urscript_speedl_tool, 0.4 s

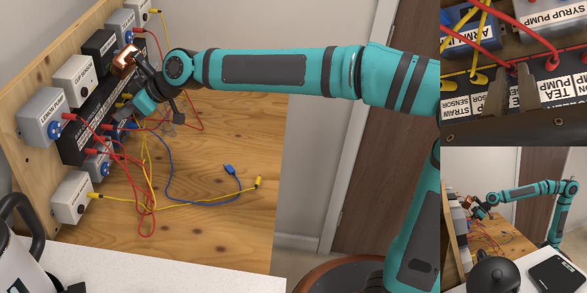R -247 583 814, -77 62 14, -19 -1 -98, 11. Camera 738, -1 65 76, 100 1 0

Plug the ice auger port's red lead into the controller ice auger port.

speedl(in_tool([-0.004, 0.000, 0.005, 0.00, 0.00, 0.00]), a=5)
rq_move(255)
